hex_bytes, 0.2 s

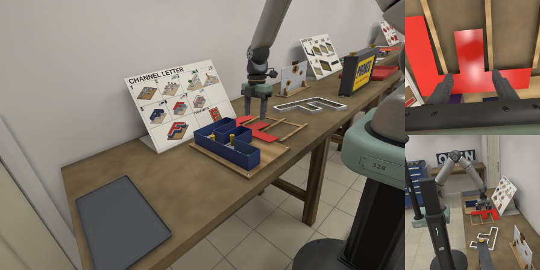R 171 299 733, -7 100 -6, 58 -1 -81, 65. Camera 1148, -6 44 89, 99 12 0

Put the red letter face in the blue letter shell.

8168028E2800800800696
